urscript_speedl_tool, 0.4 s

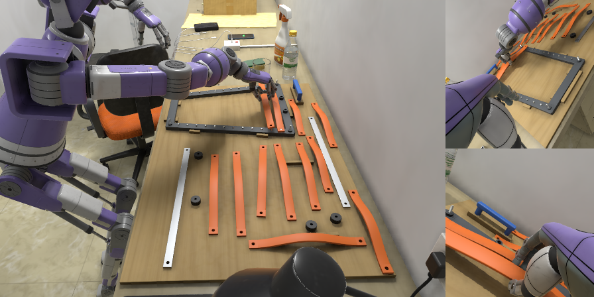R 140 641 1156, 24 97 1, 97 -24 2, 19, tips 15 29 124, 24 63 125, 7 63 125, -10 36 62. L -297 494 1346, 0 100 0, -90 0 43, 96, tips 15 12 123, 21 -106 124, 4 -106 125, -13 -107 122. Base. Camera 1479, -2 61 79, 100 3 0

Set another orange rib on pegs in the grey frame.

speedl(in_tool([-0.003, -0.004, 0.016, 0.00, 0.02, 0.01]), a=5) # right
rq_move(242) # right
set_thumb([0.000, 0.000, 0.000]) # right
set_index([0.000, 0.000, 0.000]) # right
set_middle([0.000, 0.000, 0.000]) # right
set_ring([0.000, 0.000, 0.000]) # right
speedl(in_tool([0.000, 0.000, 0.000, 0.00, 0.00, 0.00]), a=5) # left
rq_move(0) # left
set_thumb([0.000, 0.000, 0.000]) # left
set_index([0.000, 0.000, 0.000]) # left
set_middle([0.000, 0.000, 0.000]) # left
set_ring([0.000, 0.000, 0.000]) # left
set_base([0.000, 0.000, 0.000])
